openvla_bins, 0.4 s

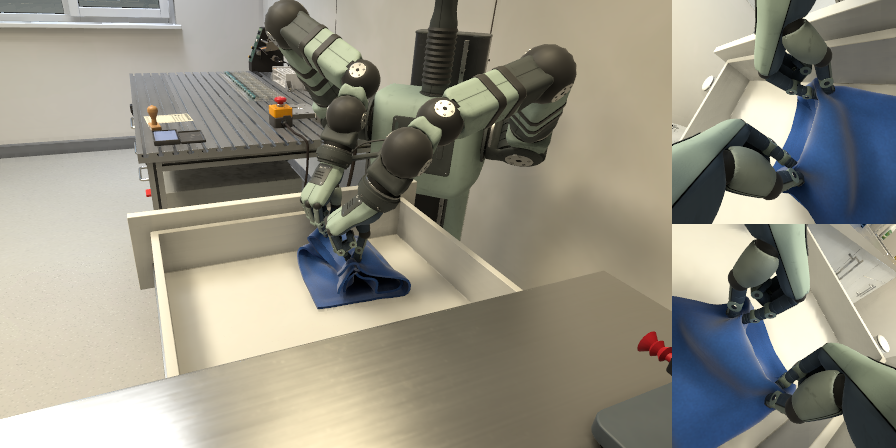R -12 10 830, 14 84 52, -67 47 -58, 0, tips 12 33 104, 14 48 105, 6 38 53, -8 36 47. L 26 51 753, 13 84 52, 99 -8 -12, 0, tips 12 -31 105, 14 -46 106, 6 -38 53, -8 -36 47. Camera 1221, 4 -89 -45

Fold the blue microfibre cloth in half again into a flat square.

129 126 128 118 116 151 0 128 128 128 128 128 128 128 128 128 128 128 128 129 126 128 118 116 151 0 128 128 128 128 128 128 128 128 128 128 128 128
